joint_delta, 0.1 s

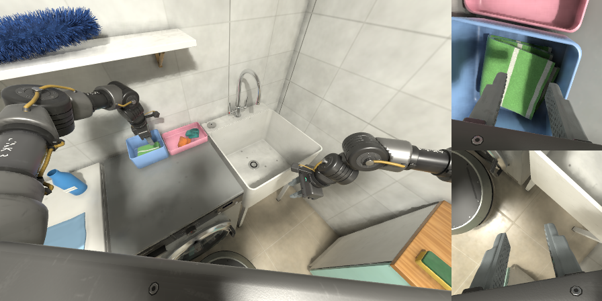R joints 82 52 -101 126 -60 -15 69, 422 -241 435, 11 28 -95, 99 -3 11, 40. L joints 91 37 -118 57 -61 9 57, 650 456 432, 14 5 -99, -83 -54 -14, 44. Torso joints 865. Base. Head 5 50. Camera 126 7 1007, 64 6 -76, 9 -100 0

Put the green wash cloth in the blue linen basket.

R504494502500495504506500 L506537504531494488508500 T499 B500500486
